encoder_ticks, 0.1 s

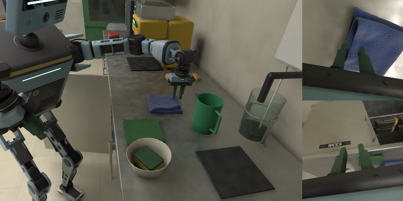R joints 128 63 -75 132 -81 78 -159, 424 -184 130, 29 37 -89, -78 62 0, 26. L joints 133 47 -101 63 -79 93 -31, 616 415 59, -2 -3 -100, -72 -70 4, 26. Torso joints 369. Camera 944 -434 568, -42 74 -52, 85 53 8
3500,2760,1200,3552,1122,2933,236,26,3556,2579,898,2760,1146,3107,1700,26,369

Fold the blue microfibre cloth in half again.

3500,2760,1200,3552,1122,2933,236,26,3535,2575,898,2761,1145,3089,1704,26,369
